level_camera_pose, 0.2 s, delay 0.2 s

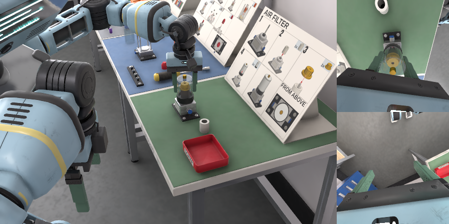R -171 511 520, 0 100 0, 2 0 100, 110. L 22 680 1106, 0 100 1, -100 0 -1, 51. Base. Camera 774, -3 57 82, 100 5 0
R457628380500600500502500600110 L506670526500600501400500499051 B500500500

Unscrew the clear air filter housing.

L506670526500600500438500422041
